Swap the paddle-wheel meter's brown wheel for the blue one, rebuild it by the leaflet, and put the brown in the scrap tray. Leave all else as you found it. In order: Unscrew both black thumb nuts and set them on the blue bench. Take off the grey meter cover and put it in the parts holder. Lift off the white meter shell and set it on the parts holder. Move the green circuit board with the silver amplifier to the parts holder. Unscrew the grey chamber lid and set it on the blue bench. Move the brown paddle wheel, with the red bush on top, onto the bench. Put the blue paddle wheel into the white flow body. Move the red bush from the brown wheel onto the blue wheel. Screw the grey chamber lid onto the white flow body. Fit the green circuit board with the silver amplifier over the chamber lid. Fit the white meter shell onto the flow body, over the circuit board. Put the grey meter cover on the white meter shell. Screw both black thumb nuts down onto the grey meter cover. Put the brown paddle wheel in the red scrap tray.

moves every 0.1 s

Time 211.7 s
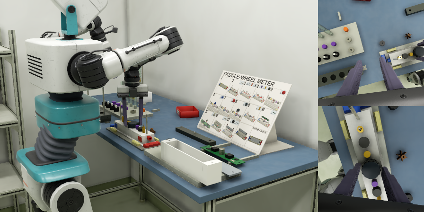C514 R471625659500600500597500526054e509529600 L446580708530594513539500408044e365542734

R500501500500446499500
R500500500500446500500
R501500500500446500500e502505499
R500500500500446500500
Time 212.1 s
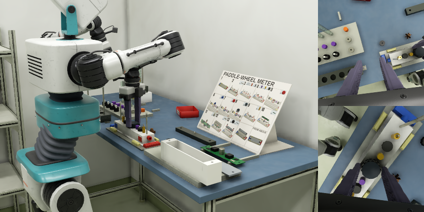C514 R472625659500600500546500589054e511533599 L446580708530594513539500408044e365542734

R500500500500449500487
R500500500500466500500
R500500500500487500500
R500500500500509500500
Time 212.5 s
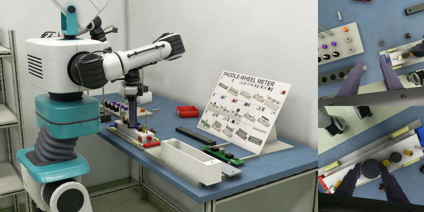C514 R471625659500600500508500600047e511535599 L446580708530594513539500408044e365542734

R500500500500527500500
R500500500500542500500
R500500500500551500500e496492503
R500500500500554500493
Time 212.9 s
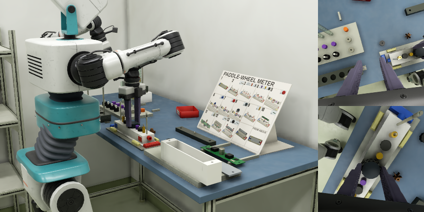C514 R471625659500600500568500573047e511533599 L446580708530594513539500408044e365542734

R500500500500554500504
R500500501500554500500e495491503
R500500501500555500500
R500500501500555500500
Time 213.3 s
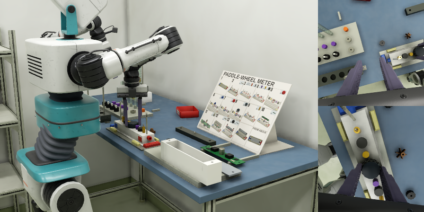C514 R471625659500600500600500498047e509529600 L446580708530594513539500408044e365542734

R500500501500551500510
R501500501500534500508
hold
R500500499500490500500
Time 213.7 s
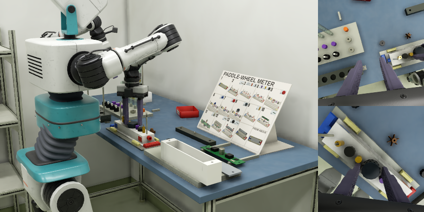C514 R471625659500600500592500461055e508527601 L446580708530594513539500408044e365542734

R500500499500472500500e501502499
R500500500500458500500
R499500500500450500500
R499500500500447500500
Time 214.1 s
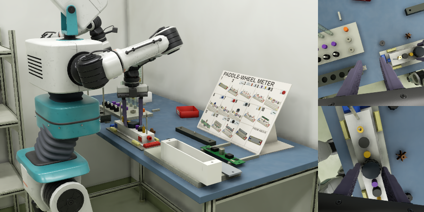C514 R471625659500600500597500526055e509529600 L446580708530594513539500408044e365542734

R501500500500446500500
R500500500500446500500
R500500500500445500500e502504499
R500500500499445500500
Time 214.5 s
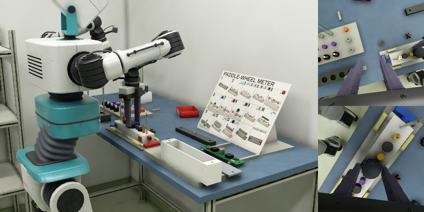C514 R471625659500600500545500589055e511533600 L447580708530594513539500408044e365542734

R500500500500449500487
R500501500500466500500
hold
R500500500500510500500
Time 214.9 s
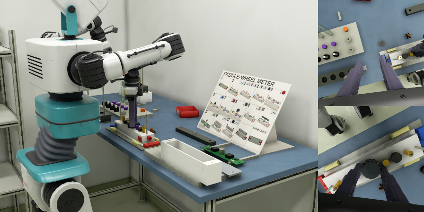C514 R471625659500600500509500600046e511535599 L446580708530594513539500408044e365542734

R500500500500528500500
R500500500500542500500
R500500500500550500500e497493502
R500500500500553500494
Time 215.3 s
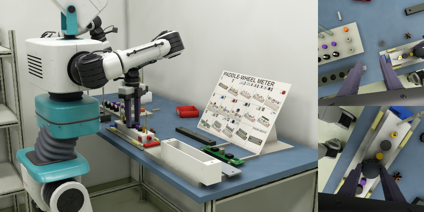C514 R471625659500600500568500573046e510533600 L446580708530594513539500408044e365542734

R500500500500554500500
R500500501500555500500e495489502
R500500501500555500500
R500500501500554500500
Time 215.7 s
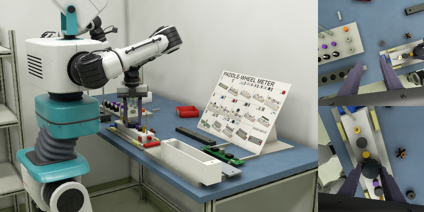C514 R471625659500600500600500498046e509529601 L446580708530594513539500408044e365542734

R500500501500551500510
R501500501500534500508
R501499501500513500500
R501500500500491500500
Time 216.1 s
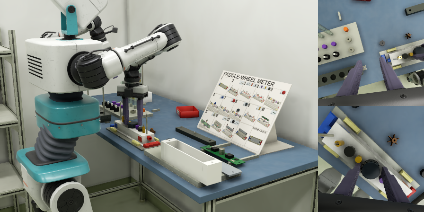C514 R471625659500600500592500461054e508527601 L446580708530594513539500408044e365542734

R500500500500472500500
R500500500500458500500
R499500500500450500500
R500500499500446500500
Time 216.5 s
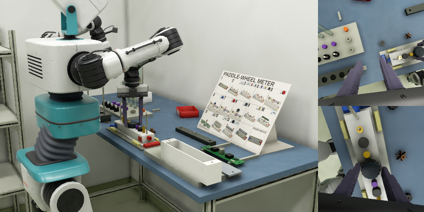C514 R471625659500600500597500526054e509530600 L446580708530594513539500408044e365542734

R500500500500445500500e503505498
R500500500500446500500
R500500500500446500500
R500500500500446500500
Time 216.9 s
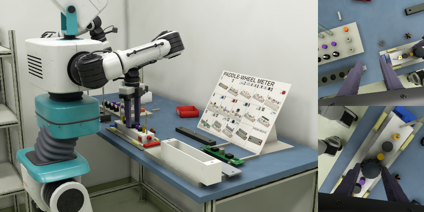C514 R471625659500600500545500589054e511533600 L446580708530594513539500408044e365542734

R500500500500449500487
R500501500500466500500
R500500500500485500500
R500500500500495500500
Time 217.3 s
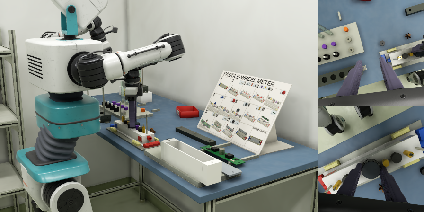C514 R471625659500600500504500600047e512535599 L446580708530594513539500408044e365542734

hold
hold
R500499500500500500492
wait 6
R500499500500515500500
R500499500500531500500e497493502
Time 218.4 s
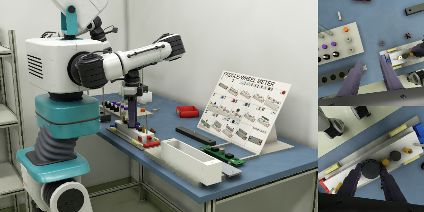C514 R471625659500600500519500598047e511535599 L446580708530594513539500408044e365542734

R500499500500542500500
R500499500500550500500
R500499500500554500500
R500499500500554500500
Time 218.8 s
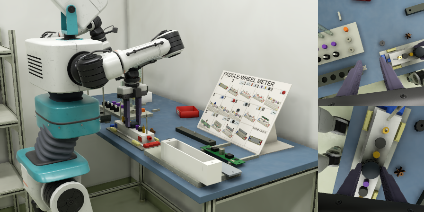C514 R471625659500600500582500557047e510532600 L446580708530594513539500408044e365542734

R500499501500554500500e496491502
R500499501500555500500
R500499501500555500500
R500499500500551500510e495489501
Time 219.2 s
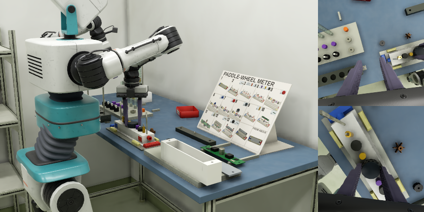C514 R471626659500600500598500478047e509529601 L446580708530594513539500408044e365542734

R500498500500534500507
hold
R500498500500490500500
R500499499500472500500
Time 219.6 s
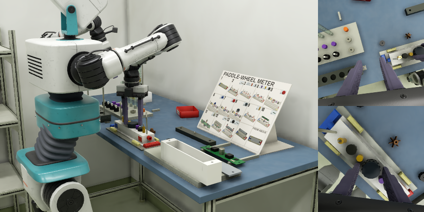C514 R471625659500600500596500471055e508527601 L446580708530594513539500408044e365542734

R500501499500459500500
R500501500500450500500
R500500500500446500500
R500500500500445500500e503507499
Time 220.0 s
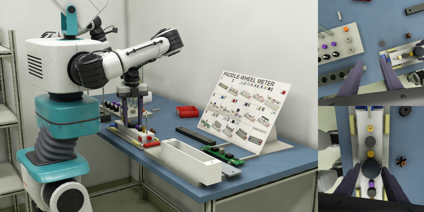C514 R471625659500600500589500546054e510531600 L446580708530594513539500408044e365542734

R500500500500446500500
R500500500499446500500
R500501500499446500500
R500501500500449500487
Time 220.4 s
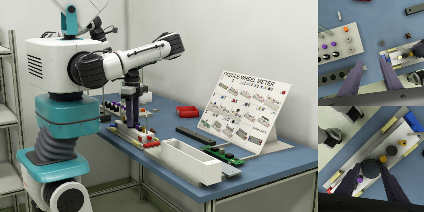C514 R471625659500600500527500596054e511534600 L446580708530594513539500408044e365542734

R500500500500466500500
R500499500500484500500
R500500500
hold
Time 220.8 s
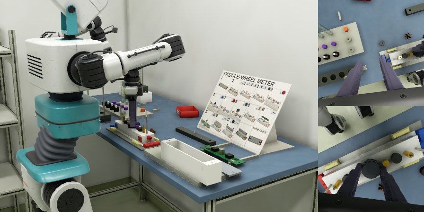C514 R471625659500600500503500600047e511536599 L446580708530594513539500408044e365542734

hold
R500500500500500500493
hold
hold
hold
R500500500500500500504
R500501500
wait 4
R500501500500514500500e498495501
R500501500500530500500
R500501500500543500500
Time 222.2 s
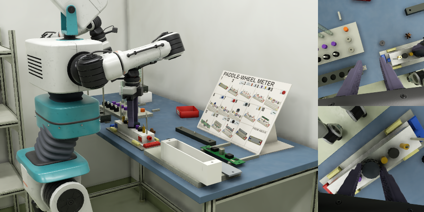C514 R471625659500600500534500594047e511534600 L446580708530594513539500408044e365542734

R500501500500551500500
R500501500500554500500
R500501500500555500500e497491501
R500501500500556500500
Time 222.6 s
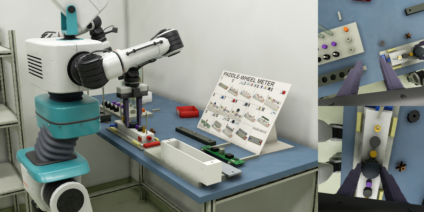C514 R471625659500600500591500541048e510531600 L446580708530594513539500408044e365542734

R500500500500488500500
R500500500500464500490
hold
hold
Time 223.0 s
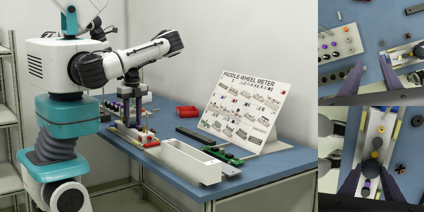C514 R471625659500600500581500558046e510532600 L446580708530594513539500408044e365542734

R500500500500500500504
R500500500500500500512
hold
hold
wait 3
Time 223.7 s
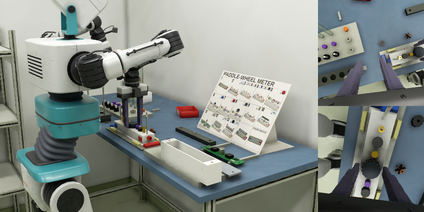C514 R471625659500600500581500558058e510532600 L446580708530594513539500408044e365542734

R500498500
R500491500
R500482500
R500469500
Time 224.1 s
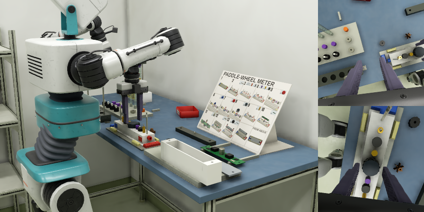C514 R471619659500600500581500558058e510530599 L446580708530594513539500408044e365542734

R502459498
R508457493
R515463485
R525476475499501500500
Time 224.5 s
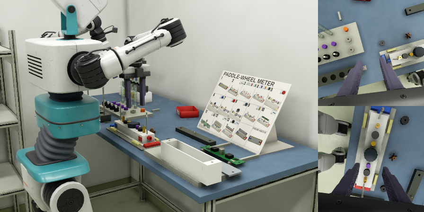C514 R476602654500600500581500558058e512522591 L446580708530594513539500408044e365542734

R533488467499502500500
R537495463
R538499463500501500500e513501452
R537503463500502500500
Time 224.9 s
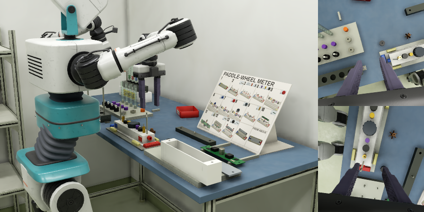C514 R492600638500600501583500556058e518521571 L446580708530594513539500408044e365542734

R536506462
R535509462
R534512461
R534514461e499512457
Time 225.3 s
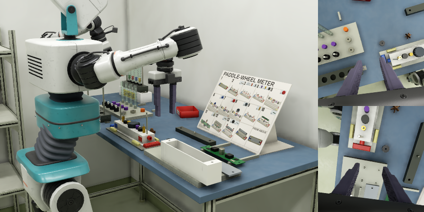C514 R508605620500600501583500556058e521527549 L446580708530594513539500408044e365542734

R533516462
R535516465
R538517468499501500500
R542519475
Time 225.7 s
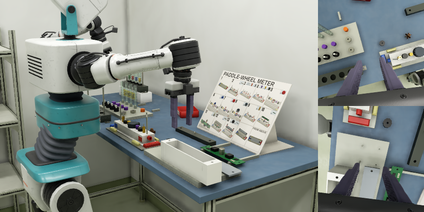C514 R524612605499600501584500555058e519534532 L446580708530594513539500408044e365542734

R544521482499501499506
R546521490499502499500
R547521496e504504509
R546520500500502499500
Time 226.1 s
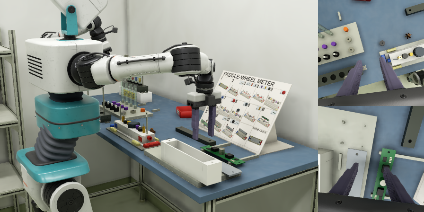C514 R544622601499600500585501553064e519538531 L446580708530594513539500408044e365542734

R541517502
R530513502500501499500
R519508502
R508503502
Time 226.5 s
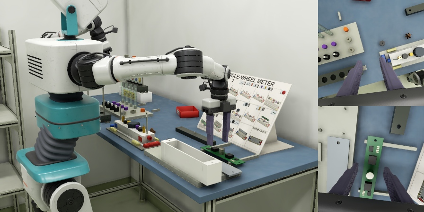C514 R556627601499600499585501552064e522541537 L446580708530594513539500408044e365542734

hold
hold
hold
R503505496
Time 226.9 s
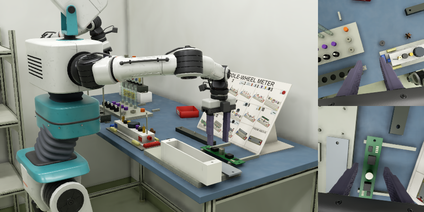C514 R556627601500600500585500552064e522541537 L446580708530594513539500408044e365542734

R506511491
R507516488501501500500
R507519487
R505518491
